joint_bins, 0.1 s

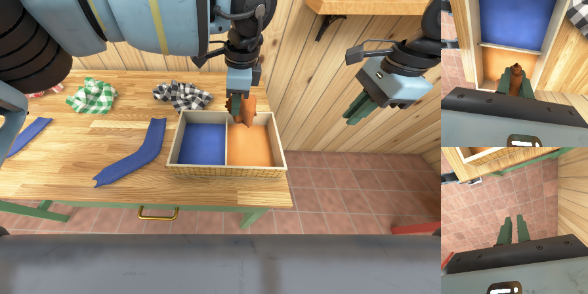R joints 130 61 -82 108 99 -103 143, 478 -328 982, 0 0 -100, 100 -8 0, 12. L joints 140 3 -98 76 -71 87 156, 521 -40 974, 2 0 -100, 99 -10 2, 17. Torso joints 351. Base. Head 0 55. Camera 205 0 1241, 57 0 -82, 0 -100 0

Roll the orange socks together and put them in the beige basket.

128 128 128 128 128 128 128 28 126 125 124 130 120 120 134 29 128 128 128 128 128 128
